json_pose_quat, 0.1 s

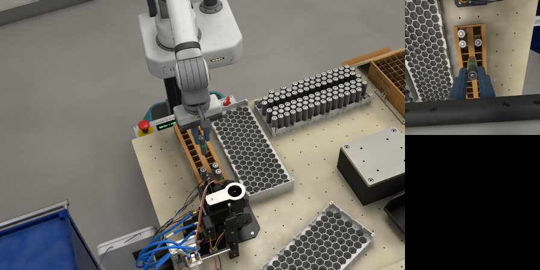R 650 -28 162, 0 0 -100, 14 -99 0, 17. Camera 1484 -107 1144, -65 6 -76, 21 97 -9
{"arm": {"position": [0.650, -0.028, 0.162], "rotation": [0.001, 0.997, 0.071, -0.001], "gripper": 0.017}}

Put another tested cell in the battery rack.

{"arm": {"position": [0.627, 0.006, 0.170], "gripper": 0.000}}
